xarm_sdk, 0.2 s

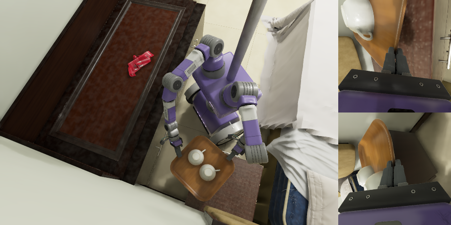R 468 252 100, 13 75 -65, 23 -66 -72, 7. L 176 417 102, 67 26 -69, -65 -24 -72, 7. Camera 525 489 1478, -9 -37 -93, -90 42 -8
right.set_servo_cartesian([468.3, 252.2, 100.4, -131.9, -14.8, 3.2])
right.set_gripper_position(60)
left.set_servo_cartesian([176.0, 416.8, 102.2, -134.0, 0.4, -69.1])
left.set_gripper_position(66)

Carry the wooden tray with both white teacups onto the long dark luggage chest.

right.set_servo_cartesian([493.8, 216.9, 124.3, -131.4, -15.8, -0.4])
right.set_gripper_position(4)
left.set_servo_cartesian([217.0, 402.2, 127.1, -133.0, 0.1, -73.1])
left.set_gripper_position(0)
